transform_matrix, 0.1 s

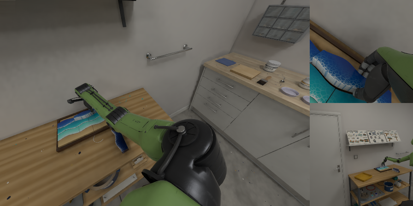R 728 -225 894, -13 13 -98, 93 -33 -17, 29, tips 14 24 124, 24 69 126, 7 67 125, -10 43 56. Base. Head -57 46. Camera 94 -69 1459, 38 -59 -72, -84 -54 0
matrix: 0.350 0.928 -0.132 0.728 0.933 -0.333 0.135 -0.225 0.081 -0.170 -0.982 0.894; gripper: 0.029; thumb: 0.014 0.024 0.124; index: 0.024 0.069 0.126; middle: 0.007 0.067 0.125; ring: -0.010 0.043 0.056
base: 0.000 0.000 0.000
head: -1.000 0.801

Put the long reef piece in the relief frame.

matrix: 0.350 0.927 -0.136 0.728 0.933 -0.331 0.142 -0.224 0.086 -0.177 -0.980 0.894; gripper: 0.015; thumb: 0.020 0.061 0.109; index: 0.021 0.048 0.119; middle: 0.005 0.049 0.117
base: 0.000 0.000 0.001
